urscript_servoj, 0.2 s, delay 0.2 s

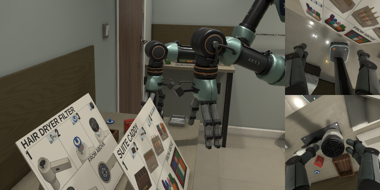R joints 24 -4 73 -4 -97 -44, 545 -205 174, 0 0 -100, 71 71 0, 70, tips 0 -44 145, 12 43 146, -12 43 147. L joints 21 -11 91 -11 -111 90, 517 171 252, 0 0 -100, 0 -100 0, 126, tips 0 75 145, 12 -74 147, -12 -74 147. Torso joints 915. Base. Camera 842 884 581, -21 -93 -29, -98 22 2
servoj([0.4152, -0.0724, 1.2676, -0.0653, -1.6848, -0.7633]) # right
rq_move(114) # right
set_thumb([0.000, -0.044, 0.145]) # right
set_index([0.012, 0.043, 0.146]) # right
set_middle([-0.012, 0.043, 0.147]) # right
servoj([0.3606, -0.1938, 1.5815, -0.1950, -1.9412, 1.5685]) # left
rq_move(0) # left
set_thumb([0.000, 0.075, 0.145]) # left
set_index([0.012, -0.074, 0.147]) # left
set_middle([-0.012, -0.074, 0.147]) # left
set_torso([0.915])
set_base([0.000, 0.000, 0.0000])

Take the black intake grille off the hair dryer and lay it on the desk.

servoj([0.4096, -0.0753, 1.2779, -0.0705, -1.6829, 0.1027]) # right
rq_move(112) # right
set_base([0.000, 0.000, 0.0004])
